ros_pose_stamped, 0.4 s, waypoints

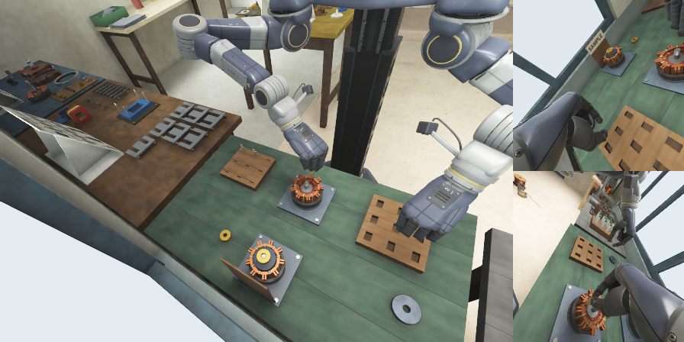R 390 8 926, 6 8 -100, 27 96 9, 0, tips 15 40 125, 16 52 126, 6 45 65, -10 42 58, -22 41 52. L 462 254 932, 0 0 -100, -91 42 0, 5, tips 15 -33 124, 16 -61 125, 7 -44 74, -10 -40 66, -22 -39 60. Base. Camera 780 165 1441, -46 -45 -77, -53 83 -17
right_pose: {position: {x: 0.3905, y: 0.0079, z: 0.9257}, orientation: {x: 0.139, y: 0.989, z: 0.043, w: 0.025}}
right_gripper: {position: 0.0000}
right_thumb: {thumb_x: 0.0154, thumb_y: 0.0397, thumb_z: 0.1245}
right_index: {index_x: 0.0165, index_y: 0.0522, index_z: 0.1256}
right_middle: {middle_x: 0.0064, middle_y: 0.0446, middle_z: 0.0647}
right_ring: {ring_x: -0.0097, ring_y: 0.0419, ring_z: 0.0578}
right_little: {little_x: -0.0217, little_y: 0.0411, little_z: 0.0520}
left_pose: {position: {x: 0.4622, y: 0.2540, z: 0.9315}, orientation: {x: 0.536, y: -0.844, z: -0.001, w: 0.002}}
left_gripper: {position: 0.0045}
left_thumb: {thumb_x: 0.0154, thumb_y: -0.0328, thumb_z: 0.1241}
left_index: {index_x: 0.0156, index_y: -0.0611, index_z: 0.1253}
left_middle: {middle_x: 0.0067, middle_y: -0.0436, middle_z: 0.0743}
left_ring: {ring_x: -0.0098, ring_y: -0.0403, ring_z: 0.0660}
left_little: {little_x: -0.0215, little_y: -0.0391, little_z: 0.0595}
base: {forward: 0.0000, left: 0.0000, turn_left: 0.000}

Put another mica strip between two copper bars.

right_pose: {position: {x: 0.3900, y: 0.0070, z: 0.9237}, orientation: {x: 0.136, y: 0.989, z: 0.047, w: 0.030}}
right_gripper: {position: 0.0006}
right_thumb: {thumb_x: 0.0170, thumb_y: 0.0478, thumb_z: 0.1221}
right_index: {index_x: 0.0182, index_y: 0.0446, index_z: 0.1231}
right_middle: {middle_x: 0.0064, middle_y: 0.0447, middle_z: 0.0648}
right_ring: {ring_x: -0.0098, ring_y: 0.0413, ring_z: 0.0584}
right_little: {little_x: -0.0214, little_y: 0.0412, little_z: 0.0519}
left_pose: {position: {x: 0.4622, y: 0.2539, z: 0.9316}, orientation: {x: 0.536, y: -0.844, z: -0.001, w: 0.001}}
left_gripper: {position: 0.0044}
left_thumb: {thumb_x: 0.0155, thumb_y: -0.0332, thumb_z: 0.1241}
left_index: {index_x: 0.0160, index_y: -0.0606, index_z: 0.1253}
left_middle: {middle_x: 0.0066, middle_y: -0.0437, middle_z: 0.0743}
left_ring: {ring_x: -0.0098, ring_y: -0.0404, ring_z: 0.0656}
left_little: {little_x: -0.0214, little_y: -0.0391, little_z: 0.0595}
base: {forward: -0.0002, left: 0.0002, turn_left: 0.000}
